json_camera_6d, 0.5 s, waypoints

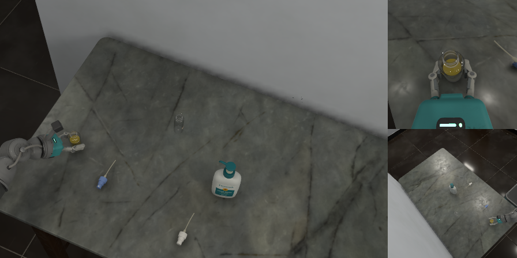R -350 36 1532, 71 -13 69, 54 74 -41, 36. Camera 1379, 7 -52 -85
{"arm": {"position": [-0.350, 0.036, 1.532], "rotation": [0.456, -0.661, -0.597, 0.535, 0.739, -0.409], "gripper": 0.036}}

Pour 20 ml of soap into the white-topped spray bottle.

{"arm": {"position": [-0.350, 0.036, 1.532], "rotation": [0.456, -0.661, -0.597, 0.535, 0.739, -0.409], "gripper": 0.025}}
